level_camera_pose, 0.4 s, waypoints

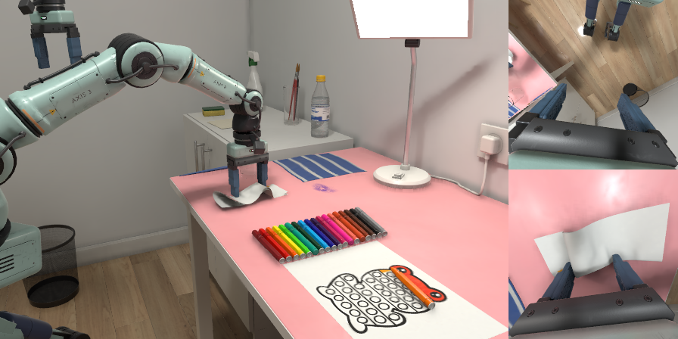R -25 412 1063, 0 100 0, -86 0 -50, 70. L -486 91 1124, 0 100 0, -93 0 37, 94. Camera 425, -1 32 95, 100 3 0
R494603516500600500414500450070 L379523531500600500407500537094

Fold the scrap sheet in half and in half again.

R494604516500600500414500450060
